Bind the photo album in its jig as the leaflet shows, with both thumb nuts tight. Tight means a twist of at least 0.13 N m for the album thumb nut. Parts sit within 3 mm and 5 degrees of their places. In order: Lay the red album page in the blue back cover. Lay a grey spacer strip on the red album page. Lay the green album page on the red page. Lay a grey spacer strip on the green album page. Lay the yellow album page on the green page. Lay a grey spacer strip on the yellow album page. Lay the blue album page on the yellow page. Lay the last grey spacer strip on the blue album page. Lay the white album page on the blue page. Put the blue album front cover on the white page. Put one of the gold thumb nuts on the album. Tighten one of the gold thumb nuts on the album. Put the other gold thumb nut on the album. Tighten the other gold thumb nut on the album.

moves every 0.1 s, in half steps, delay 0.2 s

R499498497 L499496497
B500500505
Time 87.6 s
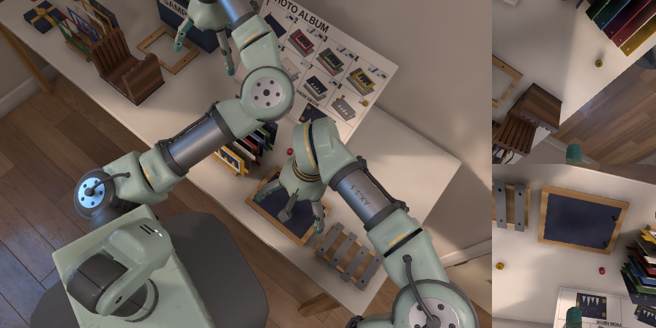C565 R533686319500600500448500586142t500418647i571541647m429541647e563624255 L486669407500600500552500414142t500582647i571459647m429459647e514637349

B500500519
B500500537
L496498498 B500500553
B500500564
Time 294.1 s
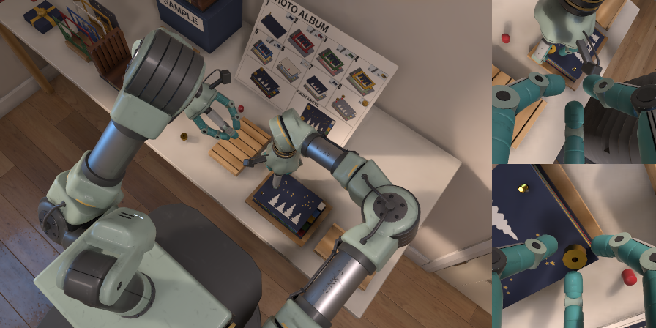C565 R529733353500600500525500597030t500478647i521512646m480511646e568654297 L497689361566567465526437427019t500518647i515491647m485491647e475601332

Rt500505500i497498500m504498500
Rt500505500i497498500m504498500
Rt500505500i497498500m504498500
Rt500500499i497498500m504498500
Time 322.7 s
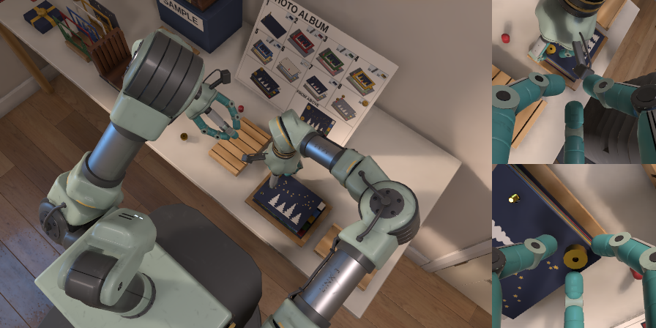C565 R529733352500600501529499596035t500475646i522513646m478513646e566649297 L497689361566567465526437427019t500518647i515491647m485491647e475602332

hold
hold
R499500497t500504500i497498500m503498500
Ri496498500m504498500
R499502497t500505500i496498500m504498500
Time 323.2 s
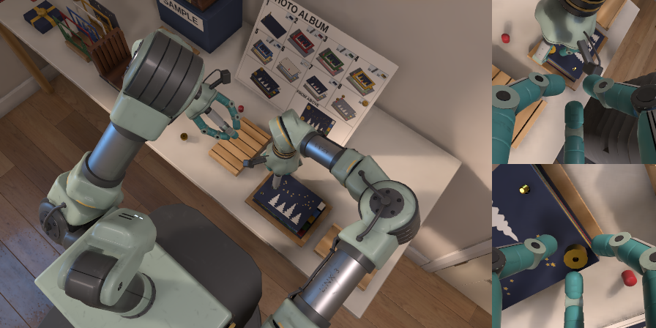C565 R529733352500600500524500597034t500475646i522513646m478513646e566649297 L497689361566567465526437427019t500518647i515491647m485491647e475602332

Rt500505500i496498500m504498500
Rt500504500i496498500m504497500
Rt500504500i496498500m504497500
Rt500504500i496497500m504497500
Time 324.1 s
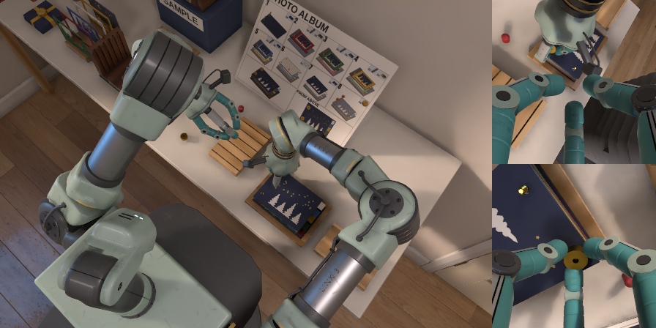C565 R529733352500600500524500597017t500485647i515509647m485509647e566650297 L497689361566567465526437427019t500518647i515491647m485491647e475602332

hold
Rt500508496
Ri488494494
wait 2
R499496497500508500500
R499498497500520500500
R499498497500540500500
R499498497500560500500
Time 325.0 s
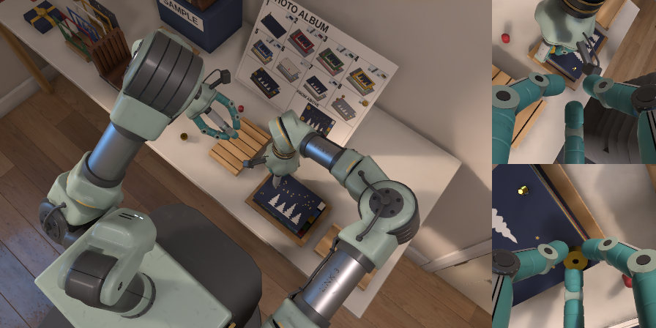C565 R529733352500600500526500597016t500486646i515508646m486508646e566650297 L497689361566567465526437427019t500518647i515491647m485491647e475602332

R498500499500576500500i487495494m512492493
R498500499500588500500
R498500499500592500500
R499500497500594500500
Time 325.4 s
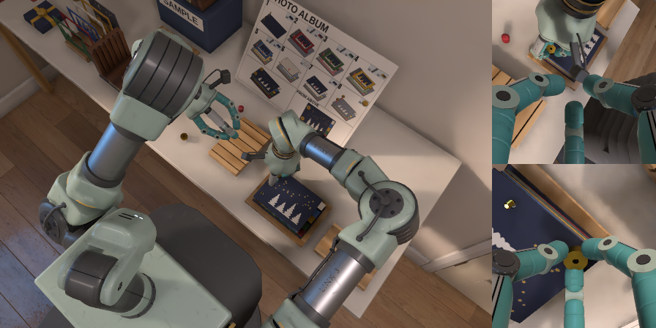C565 R529733352500600500556500583015t500486646i515507646m486508646e566651297 L497689361566567465526437427019t500518647i515491647m485491647e475602332

R499500497500596500500
R499500497500596500500
R499500497500596500500
R498500499500596500500
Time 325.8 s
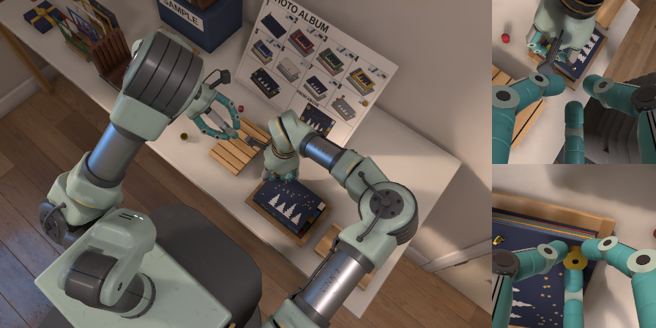C565 R529734353500600500590500543015t500486646i515508646m486508646e566652297 L497689361566567465526437427019t500518647i515491647m485491647e475602332

R498500499500596500500i487496494
R498498499500596500500
R498498499501596498500
R498500499500596500500
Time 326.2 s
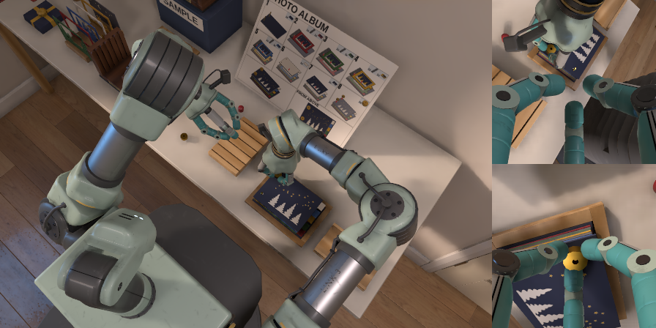C565 R529734353500600500600500491015t500486646i514508646m485508646e567653298 L497689361566567465526437427019t500518647i515491647m485491647e475602332

R498500499502596501500
R499498497502596501500
R499498497500594500500
R498498499500594500500
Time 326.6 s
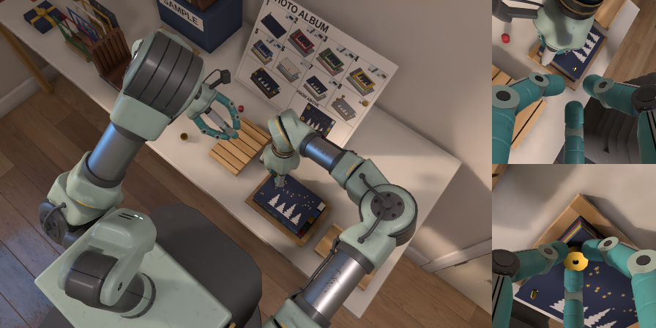C565 R529734353500600500581500441015t500486646i514508646m485508646e567655297 L497689361566567465526437427019t500518647i515491647m485491647e475602332

R498500499500596500500
R498500499500596500500
R499498497500596500500
R499498497500596500500
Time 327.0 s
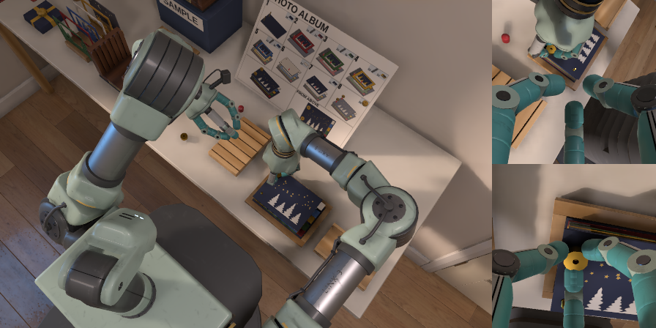C565 R529734353500600500539500408015t500486646i514508646m486508646e568657297 L497689361566567465526437427019t500518647i515491647m485491647e475602332

R498498499500596500500
R498498499500596500500
R499500497500596500500
R499500497503596499500
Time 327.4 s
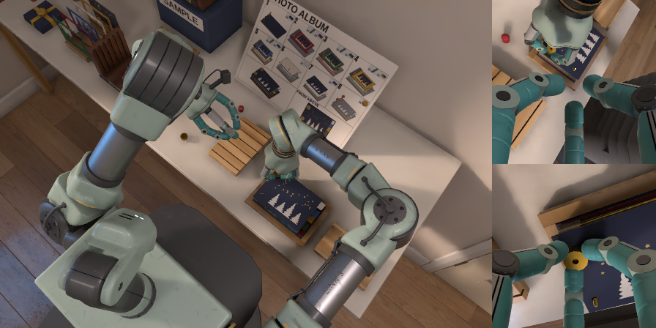C565 R529734353500600500487500401015t500486646i515508646m486508646e568659297 L497689361566567465526437427019t500518647i515491647m485491647e475602332

R498498499503596499500
R498498499500596500500i487497494m509494495
R498498499500596500500
R500498500500596500500i489494494m510495495
